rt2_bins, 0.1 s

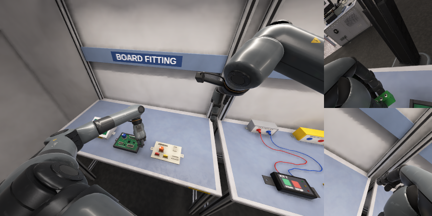R 505 -8 480, 0 0 -100, 100 0 0, 96, tips 17 -13 122, 29 106 123, 6 107 125, -18 107 121. L 438 352 107, -1 2 -100, 63 78 1, 9, tips 17 -34 124, 25 -59 125, 6 -60 124, -14 -43 56. Base. Camera 127 37 745, 70 33 -63, 43 -90 0

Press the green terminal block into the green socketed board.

0 128 128 128 128 128 128 0 128 128 128 128 128 128 128 128 128 128 128 128 126 138 127 127 129 102 255 128 128 128 128 128 128 128 128 128 128 128 128 128 128 128
